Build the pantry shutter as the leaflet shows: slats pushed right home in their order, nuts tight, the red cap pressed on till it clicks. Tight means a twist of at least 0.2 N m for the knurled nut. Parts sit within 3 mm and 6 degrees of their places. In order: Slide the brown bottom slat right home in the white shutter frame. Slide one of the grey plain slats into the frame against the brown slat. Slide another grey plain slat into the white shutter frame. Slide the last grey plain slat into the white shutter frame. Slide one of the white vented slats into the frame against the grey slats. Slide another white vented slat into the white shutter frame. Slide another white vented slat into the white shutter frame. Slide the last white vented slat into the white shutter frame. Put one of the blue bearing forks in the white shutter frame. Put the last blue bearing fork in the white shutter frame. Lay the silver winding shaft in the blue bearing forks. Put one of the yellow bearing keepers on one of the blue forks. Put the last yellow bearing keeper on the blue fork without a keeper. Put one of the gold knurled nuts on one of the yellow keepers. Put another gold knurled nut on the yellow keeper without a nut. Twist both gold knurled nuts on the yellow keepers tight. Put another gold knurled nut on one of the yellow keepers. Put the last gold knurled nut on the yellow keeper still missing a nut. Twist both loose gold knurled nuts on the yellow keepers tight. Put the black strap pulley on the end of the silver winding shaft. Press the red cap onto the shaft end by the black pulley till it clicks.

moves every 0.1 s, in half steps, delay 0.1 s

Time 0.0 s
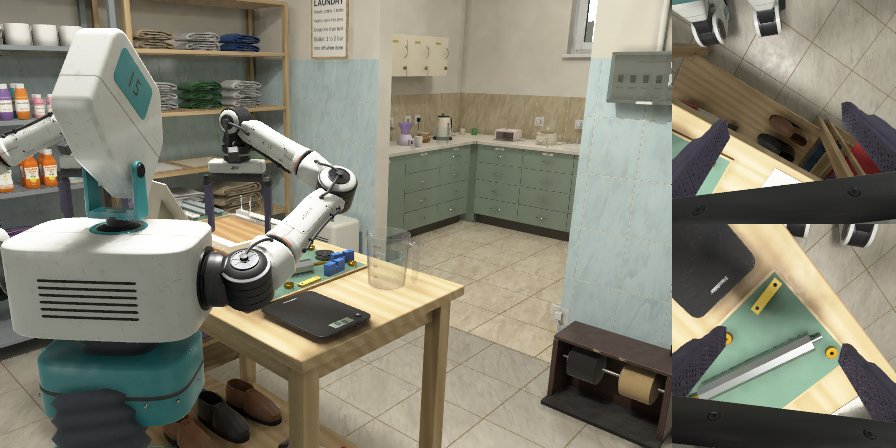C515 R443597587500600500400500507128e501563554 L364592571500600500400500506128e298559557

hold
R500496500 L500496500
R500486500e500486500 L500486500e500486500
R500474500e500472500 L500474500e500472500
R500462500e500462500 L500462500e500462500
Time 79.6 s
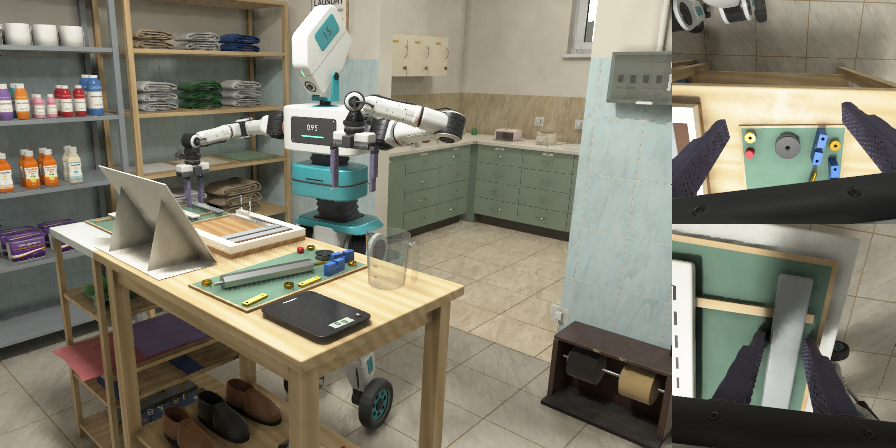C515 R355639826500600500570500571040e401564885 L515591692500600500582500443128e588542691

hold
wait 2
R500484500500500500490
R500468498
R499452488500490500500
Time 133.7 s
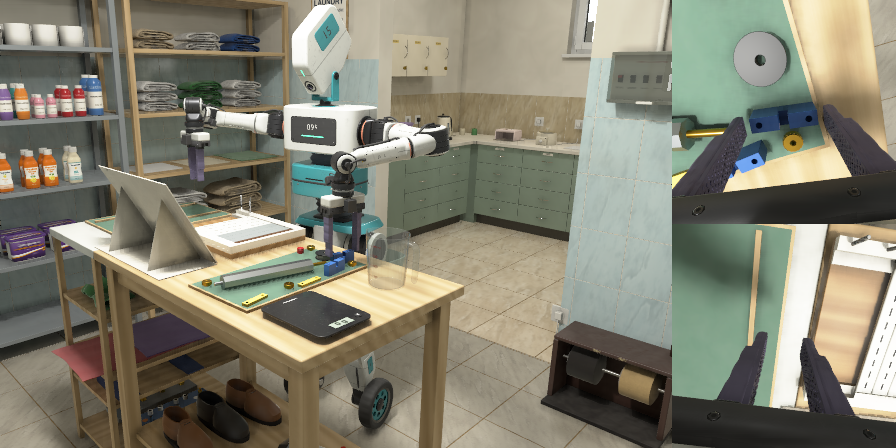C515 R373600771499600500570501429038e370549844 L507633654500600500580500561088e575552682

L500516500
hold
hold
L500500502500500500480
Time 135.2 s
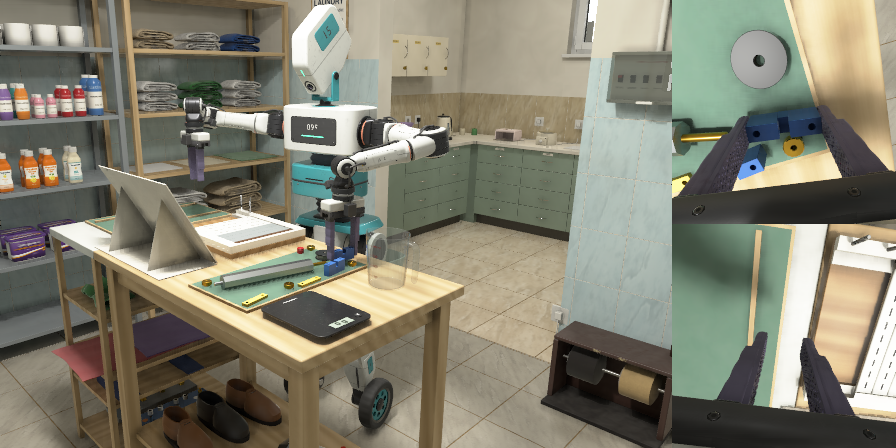C515 R373600771499600500570501429038e370549844 L507634654500600500580500561075e575553682

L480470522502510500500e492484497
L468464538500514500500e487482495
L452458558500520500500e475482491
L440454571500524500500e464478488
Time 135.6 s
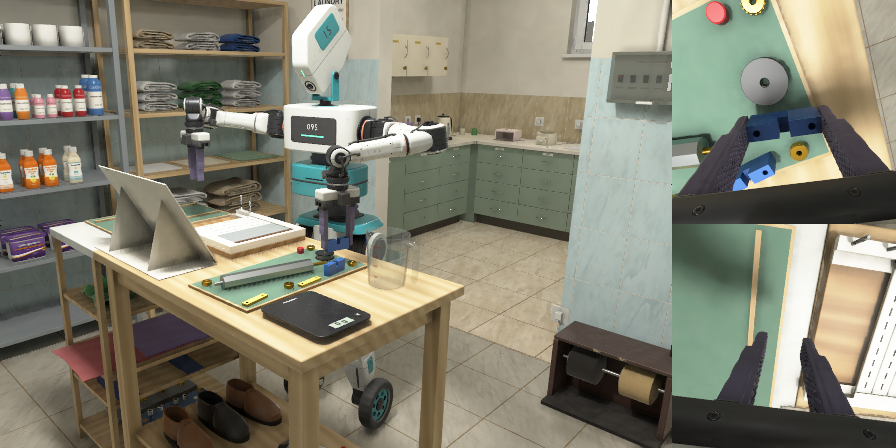C515 R373600771499600500570501429038e370549844 L501627661500600500585500553076e573550681

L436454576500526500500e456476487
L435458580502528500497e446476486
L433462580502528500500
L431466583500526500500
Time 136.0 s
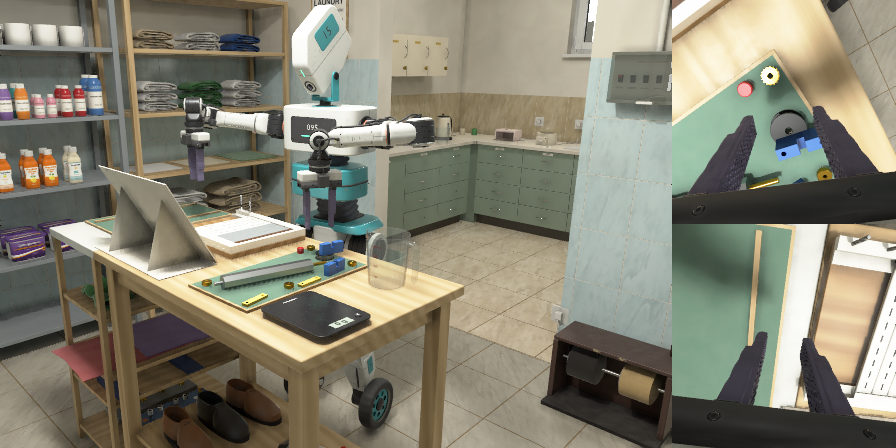C515 R373600771499600500570501429038e370549844 L485616680500600500595500532065e560543678

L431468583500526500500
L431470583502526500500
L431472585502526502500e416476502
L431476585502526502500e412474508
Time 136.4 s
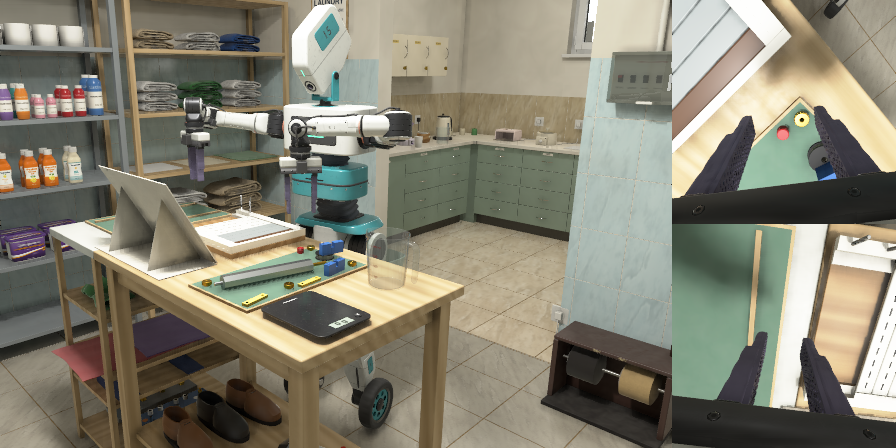C515 R373600771499600500570501429038e370549844 L472610696500600500599500516068e546540677

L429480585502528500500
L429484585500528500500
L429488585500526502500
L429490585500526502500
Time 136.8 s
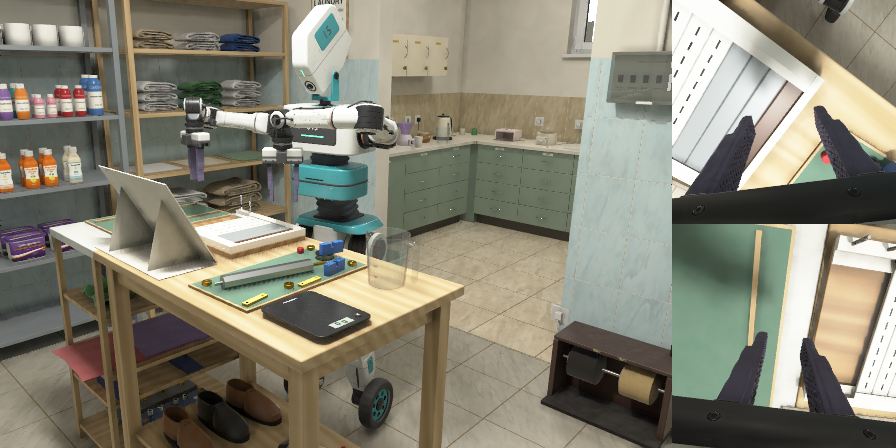C515 R373600771499600500570501429038e370549844 L456606714501600500600499495068e525535680

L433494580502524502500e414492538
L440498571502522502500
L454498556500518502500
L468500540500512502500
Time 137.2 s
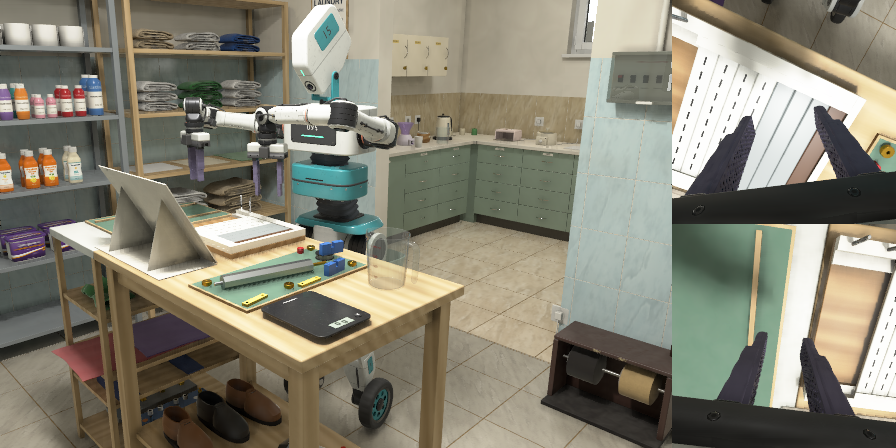C515 R373600771499600500570501429038e370549844 L443605731500600500597500477068e506534688

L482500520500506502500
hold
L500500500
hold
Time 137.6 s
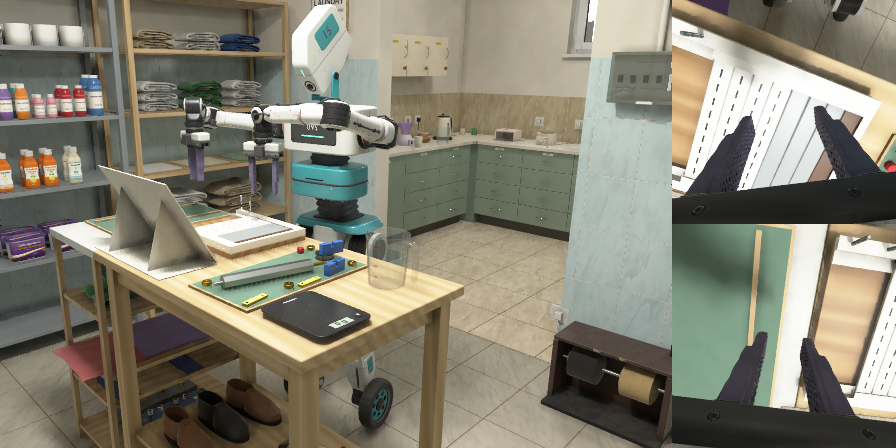C515 R373600771499600500570501429038e370549844 L439605735500600500596500473068e500534691

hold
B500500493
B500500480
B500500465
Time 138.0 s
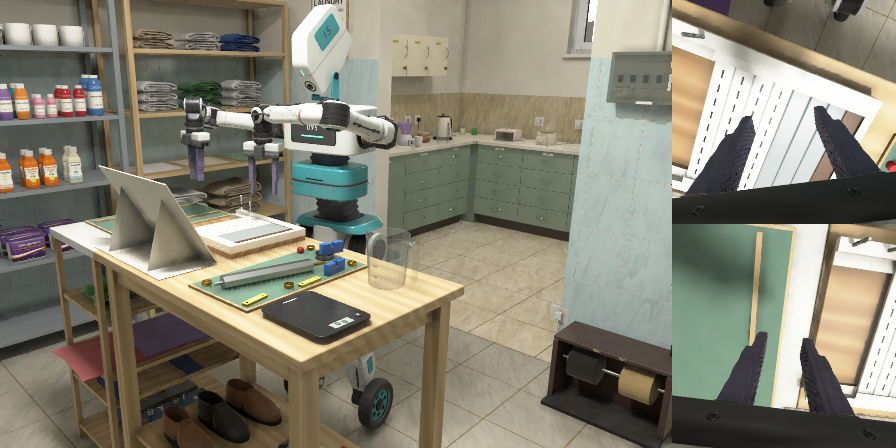C515 R372600773499600500569501428038e370549845 L439605736499600500596501472068e500534691

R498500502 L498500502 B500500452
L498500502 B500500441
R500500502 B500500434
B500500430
